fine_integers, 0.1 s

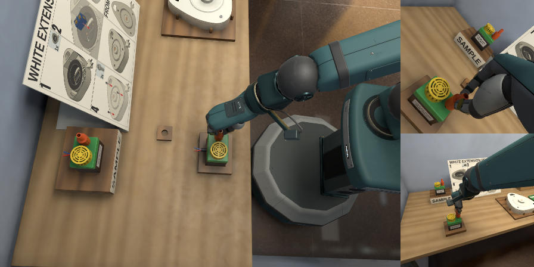R 535 138 122, 0 0 -100, 97 26 0, 0, tips 15 36 125, 16 58 125, 7 45 63. Camera 604 366 769, -3 -32 -95, -99 -11 7
53536,13829,12238,19152,24868,-49,14,1542,3640,12454,1577,5834,12544,678,4474,6317

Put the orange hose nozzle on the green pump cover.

53539,13843,12029,19139,24891,-12,29,1620,4638,12124,1776,4913,12208,675,4479,6311
